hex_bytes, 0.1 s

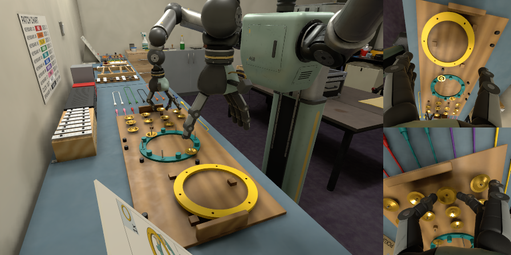R -146 372 995, 3 100 1, 98 -3 19, 38, tips 0 -29 145, 23 85 142, 0 26 146, -23 85 142. L 57 226 478, 0 100 0, -90 0 -43, 126, tips 0 76 145, 23 -74 147, 0 -74 147, -23 -74 147. Base. Camera 1239, 0 43 90, 100 0 0

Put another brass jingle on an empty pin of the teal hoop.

7F7807788800800800D1F800800800800800800800800800800800800800800800800800800000800800800800800800800800800800800800800800800
